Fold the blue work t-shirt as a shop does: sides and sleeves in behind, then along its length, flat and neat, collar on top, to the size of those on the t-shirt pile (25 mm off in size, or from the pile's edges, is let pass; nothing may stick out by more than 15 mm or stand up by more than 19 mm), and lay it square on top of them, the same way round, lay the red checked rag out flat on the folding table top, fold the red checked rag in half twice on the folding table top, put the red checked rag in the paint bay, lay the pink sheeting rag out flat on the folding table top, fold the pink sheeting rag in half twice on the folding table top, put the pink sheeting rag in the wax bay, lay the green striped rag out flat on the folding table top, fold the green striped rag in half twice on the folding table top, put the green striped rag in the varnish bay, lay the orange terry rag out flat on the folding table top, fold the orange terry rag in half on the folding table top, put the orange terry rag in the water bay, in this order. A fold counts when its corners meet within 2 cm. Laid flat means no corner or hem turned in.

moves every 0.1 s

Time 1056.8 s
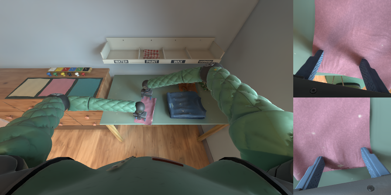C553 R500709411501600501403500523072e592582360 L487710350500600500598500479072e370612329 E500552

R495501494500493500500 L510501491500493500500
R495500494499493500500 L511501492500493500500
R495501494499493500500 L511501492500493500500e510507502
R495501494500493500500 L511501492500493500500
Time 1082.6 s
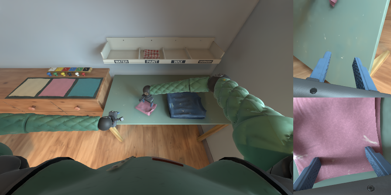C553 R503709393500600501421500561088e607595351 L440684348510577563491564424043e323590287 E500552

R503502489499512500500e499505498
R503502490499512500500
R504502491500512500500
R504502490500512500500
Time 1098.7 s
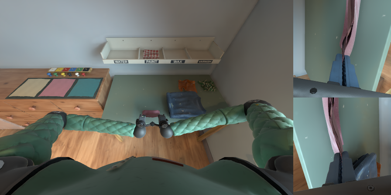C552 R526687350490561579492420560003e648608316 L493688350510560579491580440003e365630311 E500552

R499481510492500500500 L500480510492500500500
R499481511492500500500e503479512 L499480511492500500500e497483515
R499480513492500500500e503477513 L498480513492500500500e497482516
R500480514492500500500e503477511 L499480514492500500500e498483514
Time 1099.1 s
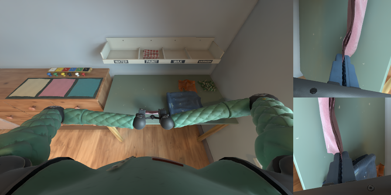C552 R526679355490570571493428569003e650599320 L493680356510569571490572431003e364623317 E500552

R500479514492500500500e503477510 L499479514492500500500e498483513
R500478514492500500500e502477510 L500478514492500500500e499483514
R500478515492499500500e502477511 L500478514492500500500e501483514
R500479515493500500500e501478510 L500478515493500500500e501483514
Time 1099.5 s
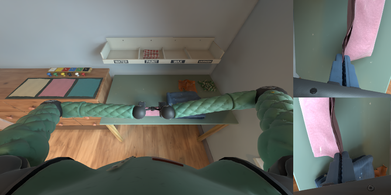C552 R526671361490578562492437577003e652590323 L493671362510577563490563423003e363616322 E500552

R500477516494500500500 L500476516493500500500e501482514
R500475517495500499500 L501475516495500500500e502484514
R500473518496500500500 L501474515497500500500e503485513
R501471517497500500500 L501473515497500500500e503484513
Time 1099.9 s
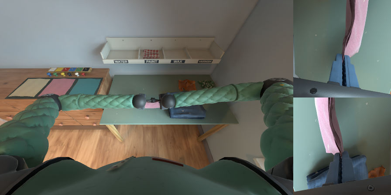C553 R527660369490582556492443582003e653580326 L494660369510582556490557418003e364609327 E500552

R502471516497500500500 L501471516497500500500
R503471515497500500500 L502472517497500500500
R503471515497500500500 L502473517497499500500
R503471516497500500500 L502471518497500500500
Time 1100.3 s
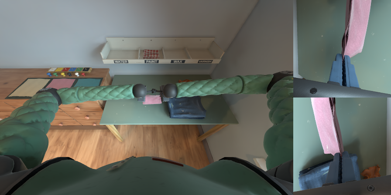C553 R528648377490585552492447585003e655571328 L495649377509585552491553416003e365602333 E500552

R503471517497500500500 L502471518497500500500
R503470517497500499500e499478506 L502471518497500500500
R503470517498500499500e499478506 L502471518498500500500
R503469518498500500500e499482504 L503469518498500500500
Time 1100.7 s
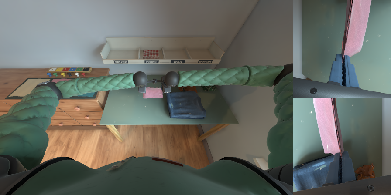C553 R530636385490587548492451587003e655562329 L496636385509587548490549414003e367595338 E500552

R503469518498500500500e500484503 L504469518
R504468518498500500500e498482504 L504469518499500500500
R504469518e498482504 L504470518498500500500
R504468518499500500500 L504470519
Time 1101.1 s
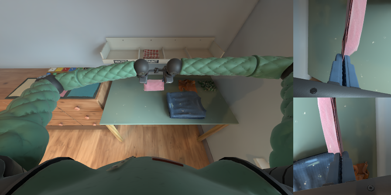C553 R531622393490588546492453588003e656553329 L498623394509588546490547412003e370588343 E500552

R503468518498500500500 L504470519499500500500
R503469517 L503471518498499500500e510483512
R504469518499500499500 L503471516
R504470517499500499500 L503470515499500500500
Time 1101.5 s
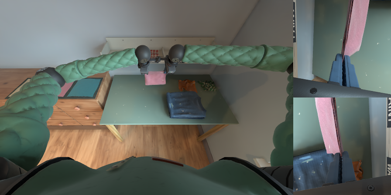C553 R534609401490589544492455589003e656546329 L500611402509589544491545411003e374580348 E500552

R504471516499500500500 L503470515
R504472517499500500500 L504471517499500500500
R503473517 L504472517499500500500
R503474516499500500500e492489507 L504473516499500500500
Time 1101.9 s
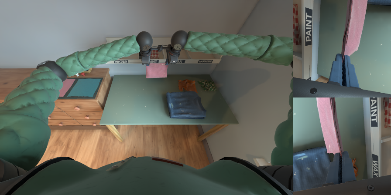C553 R536598409490590542492457590003e655541330 L502599410509590542491543410003e378574352 E500552

R503474516e492489507 L503473516
R503474515499500500500e492492507 L502473516
R502475515e491494508 L502473515499500499500
R503475515e490492508 L503475515
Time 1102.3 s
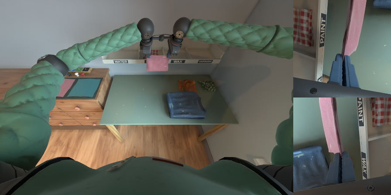C553 R537587417490591541492458591003e653536331 L504588417510591541491542410003e382568355 E500552

R503476514499500500500 L503476515
R502480512 L502479511500500500500
R501485508 L501484507
R500492503 L500491503
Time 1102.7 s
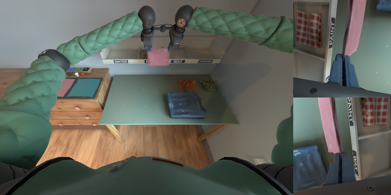C553 R539579422490591540492459591003e652532331 L505580423510591540491541409003e386563357 E500552

L499496500500500500500
hold
hold
hold
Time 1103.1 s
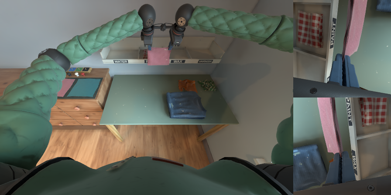C553 R539578423490591540492459591003e652532332 L506579423510591540491541409003e386562357 E500552

hold
R498498499 L498498498
R497498498
hold
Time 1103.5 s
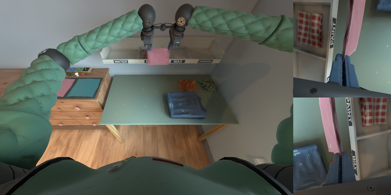C553 R539578422490591540492459591003e651532332 L505579423510591540491541409003e386562357 E500552

hold
R499498499
hold
hold
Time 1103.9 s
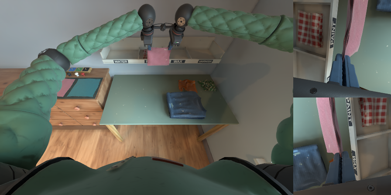C553 R539578423490591540492459591003e652532332 L505579423510591540491541409003e386562357 E500552

hold
B501497500
B504489500
B508478501
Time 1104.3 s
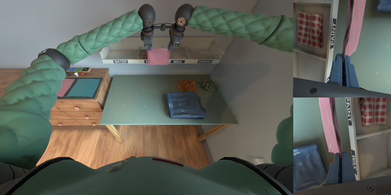C553 R539578423490591540492459591003e653532332 L506579423510591541491541409003e388562358 E500552

B512468501
L506500501499500501500 B515460500
B516455499
B517454500
